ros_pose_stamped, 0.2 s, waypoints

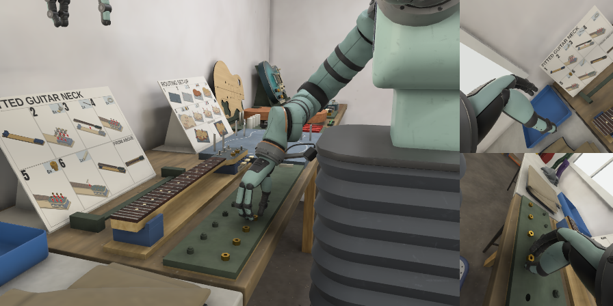R 279 46 15, 0 0 -100, 51 86 0, 19, tips 13 24 104, 20 55 105, 5 55 106. L 501 255 389, 0 0 -100, -100 0 0, 70, tips 12 2 105, 18 -80 105, 3 -81 105. Base. Camera 77 774 329, 32 -92 -24, -94 -33 0
right_pose: {position: {x: 0.2788, y: 0.0460, z: 0.0150}, orientation: {x: -0.263, y: -0.965, z: -0.002, w: 0.001}}
right_gripper: {position: 0.0186}
right_thumb: {thumb_x: 0.0129, thumb_y: 0.0240, thumb_z: 0.1040}
right_index: {index_x: 0.0201, index_y: 0.0552, index_z: 0.1050}
right_middle: {middle_x: 0.0052, middle_y: 0.0552, middle_z: 0.1056}
left_pose: {position: {x: 0.5012, y: 0.2551, z: 0.3890}, orientation: {x: -0.706, y: 0.708, z: -0.002, w: 0.001}}
left_gripper: {position: 0.0698}
left_thumb: {thumb_x: 0.0122, thumb_y: 0.0020, thumb_z: 0.1047}
left_index: {index_x: 0.0175, index_y: -0.0802, index_z: 0.1053}
left_middle: {middle_x: 0.0034, middle_y: -0.0806, middle_z: 0.1054}
base: {forward: 0.0000, left: 0.0000, turn_left: 0.000}

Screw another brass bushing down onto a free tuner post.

right_pose: {position: {x: 0.2788, y: 0.0465, z: 0.0122}, orientation: {x: -0.263, y: -0.965, z: -0.002, w: 0.001}}
right_gripper: {position: 0.0193}
right_thumb: {thumb_x: 0.0128, thumb_y: 0.0241, thumb_z: 0.1037}
right_index: {index_x: 0.0201, index_y: 0.0550, index_z: 0.1050}
right_middle: {middle_x: 0.0052, middle_y: 0.0553, middle_z: 0.1049}
left_pose: {position: {x: 0.5013, y: 0.2552, z: 0.3890}, orientation: {x: -0.706, y: 0.708, z: -0.002, w: 0.001}}
left_thumb: {thumb_x: 0.0123, thumb_y: 0.0020, thumb_z: 0.1048}
left_index: {index_x: 0.0175, index_y: -0.0803, index_z: 0.1053}
left_middle: {middle_x: 0.0034, middle_y: -0.0808, middle_z: 0.1054}
base: {forward: 0.0001, left: 0.0001, turn_left: 0.000}
